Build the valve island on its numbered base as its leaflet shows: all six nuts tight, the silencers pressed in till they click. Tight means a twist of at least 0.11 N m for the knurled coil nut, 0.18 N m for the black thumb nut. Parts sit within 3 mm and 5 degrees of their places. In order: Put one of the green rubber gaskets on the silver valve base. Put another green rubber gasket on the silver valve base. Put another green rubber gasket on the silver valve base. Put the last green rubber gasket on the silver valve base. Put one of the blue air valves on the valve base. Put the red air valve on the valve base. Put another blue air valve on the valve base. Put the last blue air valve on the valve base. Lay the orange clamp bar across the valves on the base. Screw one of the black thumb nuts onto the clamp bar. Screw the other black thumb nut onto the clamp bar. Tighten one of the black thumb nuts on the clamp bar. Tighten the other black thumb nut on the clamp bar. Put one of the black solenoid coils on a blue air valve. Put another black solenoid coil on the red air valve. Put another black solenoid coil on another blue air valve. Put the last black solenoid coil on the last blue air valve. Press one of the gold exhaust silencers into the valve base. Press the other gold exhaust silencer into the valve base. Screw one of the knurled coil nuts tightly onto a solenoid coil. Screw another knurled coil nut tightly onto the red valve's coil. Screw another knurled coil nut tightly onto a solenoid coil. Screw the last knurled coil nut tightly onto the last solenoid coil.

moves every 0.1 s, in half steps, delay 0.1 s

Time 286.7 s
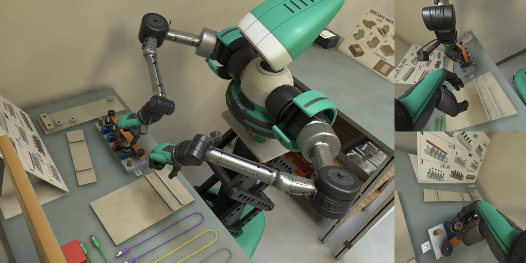C543 R475712453501600499404501527018t508530623i525561625m505564626r490540558l478541552e484643529 L509696414499600501573501431034t515477624i523429625m506429625r490460566l479461560e603640366

Rt504495500i500508499m501505499r500500504l500500503
Rt505496501i499507500r500499504l500499504
R500498500t504498501i499503500m501501500r500498503l500499502
R500488500t503499501r500500502l501498504
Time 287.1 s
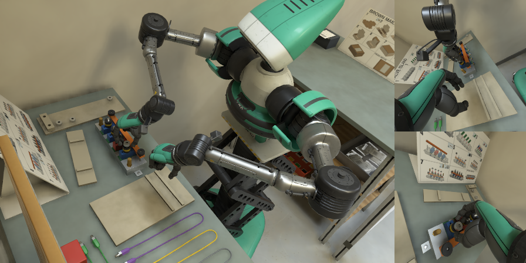C543 R475712453501600499404501528030t513525624i524569625m506569625r490539562l478540555e484643529 L509696414499600501573501431034t515477624i523429625m506429625r490460566l479461560e603640366

R499474501r500500502l501499504e503484503
R493460507500498500500r500500502e504476513
R478458517500494500500r500500502
R448480535500486500500l500500501
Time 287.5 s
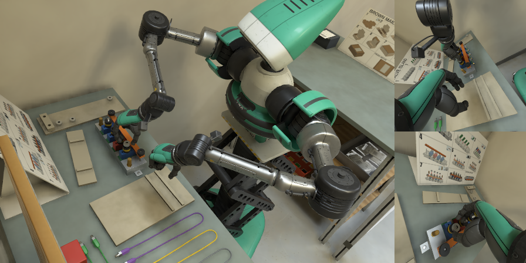C543 R474706454501600499404501527030t515524625i524569625m506569625r490539564l479539559e485639532 L509696414499600501573501431034t515477624i523429625m506429625r490460566l479461560e603640366

R420506555500478500500r500501501
R401526570500472500500r500501501e506514597
R392532575500470500500
R390534575500470503500r500500501
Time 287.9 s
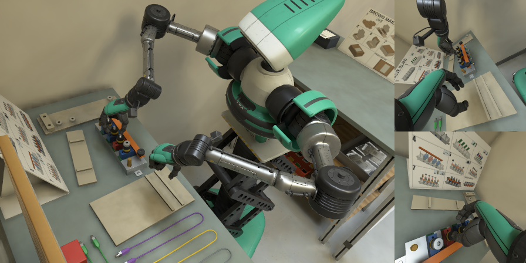C543 R458708466502600500401502511030t515524625i524569625m506569625r490540565l479539560e486641550 L509696414499600501573501431034t515477624i523429625m506429625r490460566l479461560e603640366

R391536576500470503500
R391536576499468501500
R391536576500468500500e518518553
R392534575499470501500e514514536
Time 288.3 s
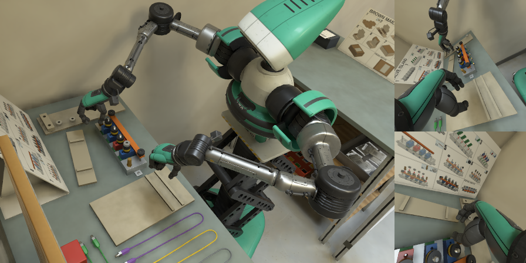C543 R433716483502600500401502486030t515524625i524569625m506569625r490540566l479539560e490647563 L509696414499600501573501431034t515477624i523429625m506429625r490460566l479461560e603640366

R401530567500474503500
R423522552500480503500
R451514533499486501500
R478506514499494501500
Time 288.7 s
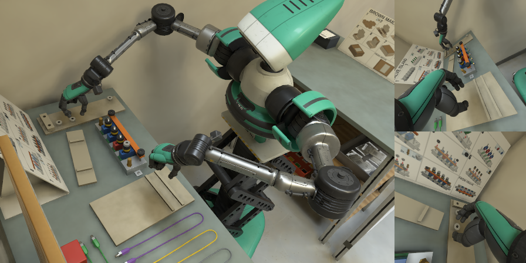C543 R418721493502600500404502473030t515524625i524569625m506569625r490540566l479539560e491649566 L509696414499600501573501431034t515477624i523429625m506429625r490460566l479461560e603640366

hold
R500498500
hold
R500500500
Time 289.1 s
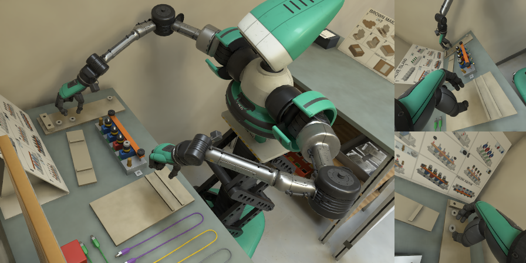C543 R417722495501600500404501471030t515524625i524569625m506569625r490540566l479539560e491650566 L509696414499600501573501431034t515477624i523429625m506429625r490460566l479461560e603640366

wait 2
R500510500
R500520500
R500534500503500500500
R500538497
